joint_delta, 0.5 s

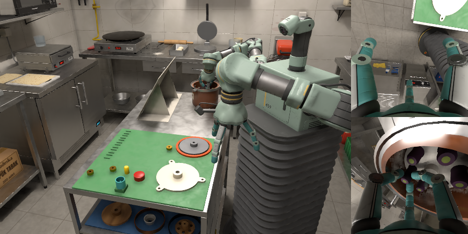R joints 79 129 -89 128 -153 111 136, 70 -664 105, -18 -46 -87, 96 9 -25, 23, tips 0 -23 146, 12 6 143, -19 12 146. L joints 120 40 -96 91 -113 129 -85, 490 235 303, 0 0 -100, 0 -100 0, 142, tips 0 82 147, 71 -41 147, -71 -41 147. Torso joints 375. Base. Camera 905 842 779, -33 -82 -46, -92 39 -3

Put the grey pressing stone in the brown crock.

R498500504500501502499507t500499500i507505502m499500500 B500500500
